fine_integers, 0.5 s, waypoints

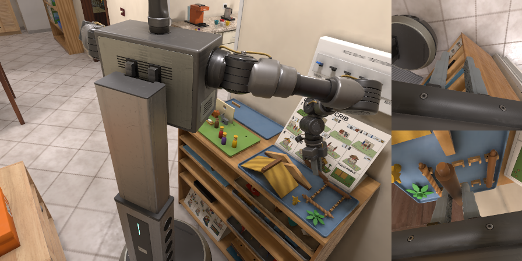R 296 -604 118, -21 -40 -89, 89 -46 0, 16. L 421 381 134, 1 0 -100, 100 -4 1, 25. Base. Camera -609 -432 862, 73 33 -59, 43 -90 4
29594,-60407,11819,24294,14830,-5736,1648,42060,38059,13386,22608,21746,45,2472,0,0,0

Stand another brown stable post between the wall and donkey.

43441,-44555,13451,26860,16409,283,48,42142,38066,13373,22605,21742,44,2472,-2,1,1
